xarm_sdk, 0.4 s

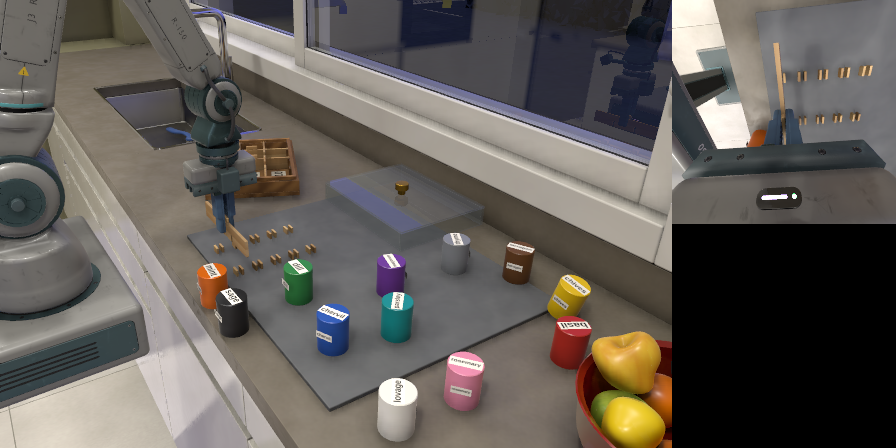R 364 22 85, 0 0 -100, 100 -3 0, 5. Base. Camera 12 -847 563, 49 74 -46, 83 -56 0
arm.set_servo_cartesian([363.7, 21.6, 85.1, -180.0, -0.2, 88.0])
arm.set_gripper_position(35)
base.move(0.0, 0.0, 0.0)

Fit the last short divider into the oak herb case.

arm.set_servo_cartesian([381.1, 47.1, 116.3, -180.0, -0.2, 93.6])
arm.set_gripper_position(4)
